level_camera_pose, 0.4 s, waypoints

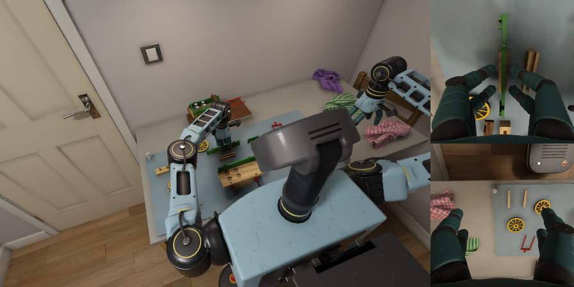R 493 594 599, 0 100 0, -94 0 -33, 112, tips 19 -66 131, 19 66 131, -19 66 131, -19 -66 131. L -26 778 697, 0 100 0, 33 0 -94, 19, tips 19 18 131, 19 -18 131, -19 -18 131, -19 18 131. Base. Camera 1629, -6 74 67, 100 8 0
R623648400500600500406500467112t500500500i500500500m500500500r500500500 L494695424500600500533500406019t500500500i500500500m500500500r500500500 B500500500

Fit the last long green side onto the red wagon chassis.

L494696424500600500533500406012t500495500i500505500m500505500r500496500
